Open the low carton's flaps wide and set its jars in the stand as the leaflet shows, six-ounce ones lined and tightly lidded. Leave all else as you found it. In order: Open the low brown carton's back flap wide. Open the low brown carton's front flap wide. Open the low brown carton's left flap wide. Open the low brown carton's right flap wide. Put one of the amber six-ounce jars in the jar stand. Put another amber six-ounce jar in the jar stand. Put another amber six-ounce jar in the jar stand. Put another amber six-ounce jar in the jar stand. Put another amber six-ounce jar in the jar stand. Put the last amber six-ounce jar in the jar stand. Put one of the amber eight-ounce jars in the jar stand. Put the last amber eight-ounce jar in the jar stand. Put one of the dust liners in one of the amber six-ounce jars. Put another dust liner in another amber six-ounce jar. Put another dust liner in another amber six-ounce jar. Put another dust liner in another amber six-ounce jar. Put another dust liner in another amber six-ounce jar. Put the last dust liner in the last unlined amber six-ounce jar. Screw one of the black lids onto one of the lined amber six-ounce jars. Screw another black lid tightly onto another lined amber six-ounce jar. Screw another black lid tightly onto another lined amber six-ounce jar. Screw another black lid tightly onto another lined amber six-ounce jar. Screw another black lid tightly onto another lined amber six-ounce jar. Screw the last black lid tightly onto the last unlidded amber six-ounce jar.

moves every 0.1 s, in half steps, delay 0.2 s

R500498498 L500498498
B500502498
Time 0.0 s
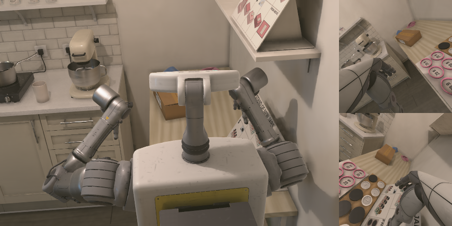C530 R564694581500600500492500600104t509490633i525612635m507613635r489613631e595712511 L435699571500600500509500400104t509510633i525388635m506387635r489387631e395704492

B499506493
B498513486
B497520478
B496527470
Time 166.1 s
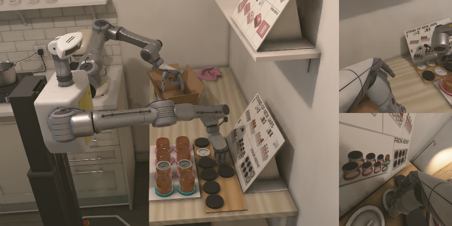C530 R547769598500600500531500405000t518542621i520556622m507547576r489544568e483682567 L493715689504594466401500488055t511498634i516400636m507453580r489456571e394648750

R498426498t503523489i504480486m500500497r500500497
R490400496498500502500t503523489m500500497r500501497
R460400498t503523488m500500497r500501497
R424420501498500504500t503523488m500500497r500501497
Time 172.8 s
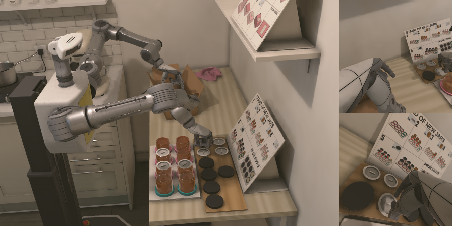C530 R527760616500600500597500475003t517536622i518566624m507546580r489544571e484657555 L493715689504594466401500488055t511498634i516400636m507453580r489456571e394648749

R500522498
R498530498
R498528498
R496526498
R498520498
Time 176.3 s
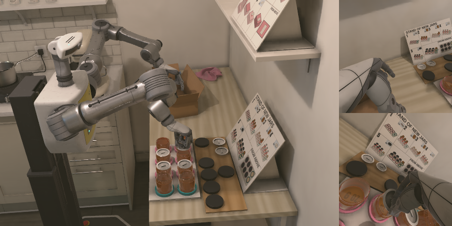C530 R503748601500600492598499482000t518543622i519557624m507549568r489546560e479639545 L493715689504594466401500488055t511498634i516400636m507453580r489456571e394648750

R496520496t502523488
R496518498t502523488
R498514500t502523488
R500510500508500498500t502523488
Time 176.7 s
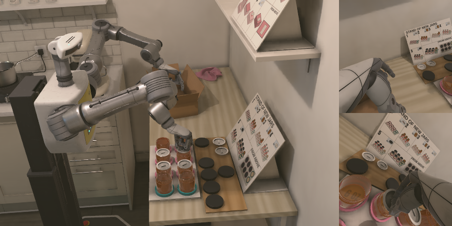C530 R503752600499600492598499482000t518543622i519557624m507549568r489546560e480642546 L493715689504594466401500488055t511498634i516400636m507453580r489456571e394648750

R498510498520500495500t502523488
R496510494522500495500t502523488
R496506494514498497500t502523488
Rt502523488
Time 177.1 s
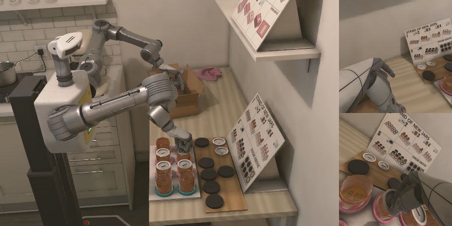C530 R503755601501600502598499482000t518543622i519557623m507549568r489546560e481644542 L493715689504594466401500488055t511498634i516400636m507453580r489456571e394648750

R498498500502500500500t502523488
Rt502523488
Rt501512495i503488493
Rt500499500i500499500
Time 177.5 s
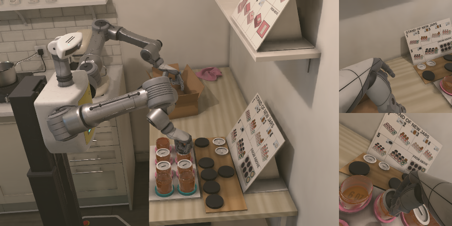C530 R503755601502600504598499483000t518543622i519557623m507549568r489546560e481644541 L493715689504594466401500488055t511498634i516400636m507453580r489456571e394648750

Ri497501500
Ri495503501
Rt500499500
Rt500498500i499502500
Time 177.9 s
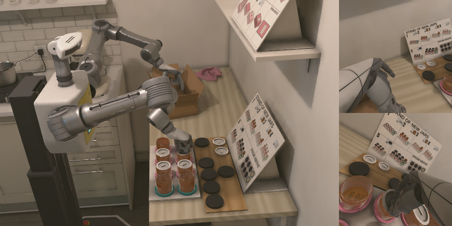C530 R503754601502600505598499483000t518542622i520557623m507549568r489546560e481644541 L493715689504594466401500488055t511498634i516400636m507453580r489456571e394648750

Rt499495500i498506500m500500501
Rt499493500i499507500m500499506r500498505
Rt499496500i499505500m500498507r500497507
Ri500502500m500499505r500498507
R498488498m500500502r500500506
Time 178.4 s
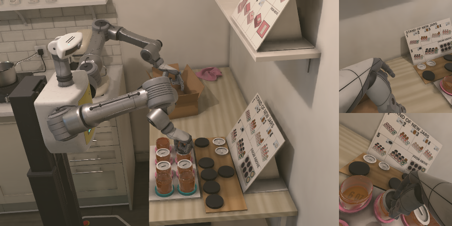C530 R503755601502600504598499483003t517537622i519564623m507548571r489545563e481644541 L493715689504594466401500488055t511498634i516400636m507453580r489456571e394648750

R498470498m500500502r500500504
R500452500m500500502
R504444500m500500502
R526456507498498500500m500500502
